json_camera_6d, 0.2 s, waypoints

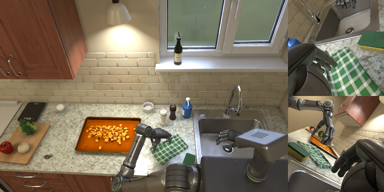R 513 322 1522, -54 49 68, -80 -56 -23, 40, tips 18 26 148, 25 84 149, 5 84 149, -15 85 145, -33 88 130. L 120 327 1524, 7 73 68, -86 38 -33, 102, tips 18 4 148, 25 -115 149, 5 -116 149, -15 -116 145, -33 -116 126. Camera 2292, -7 -73 -68
{"right": {"position": [0.513, 0.322, 1.522], "rotation": [-0.267, 0.668, -0.695, -0.798, -0.558, -0.229], "gripper": 0.040, "thumb": [0.018, 0.026, 0.148], "index": [0.025, 0.084, 0.149], "middle": [0.005, 0.084, 0.149], "ring": [-0.015, 0.085, 0.145], "little": [-0.033, 0.088, 0.130]}, "left": {"position": [0.120, 0.327, 1.524], "rotation": [0.500, 0.564, -0.658, -0.864, 0.384, -0.327], "gripper": 0.102, "thumb": [0.018, 0.004, 0.148], "index": [0.025, -0.115, 0.149], "middle": [0.005, -0.116, 0.149], "ring": [-0.015, -0.116, 0.145], "little": [-0.033, -0.116, 0.126]}}

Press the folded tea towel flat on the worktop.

{"right": {"position": [0.514, 0.322, 1.522], "rotation": [-0.267, 0.668, -0.695, -0.798, -0.557, -0.229], "gripper": 0.040, "thumb": [0.018, 0.027, 0.148], "index": [0.025, 0.084, 0.149], "middle": [0.005, 0.084, 0.150], "ring": [-0.015, 0.085, 0.145], "little": [-0.032, 0.088, 0.130]}, "left": {"position": [0.119, 0.327, 1.524], "rotation": [0.501, 0.563, -0.658, -0.863, 0.383, -0.329], "gripper": 0.102, "thumb": [0.018, 0.004, 0.148], "index": [0.026, -0.116, 0.150], "middle": [0.005, -0.116, 0.149], "ring": [-0.015, -0.117, 0.145], "little": [-0.033, -0.117, 0.126]}}
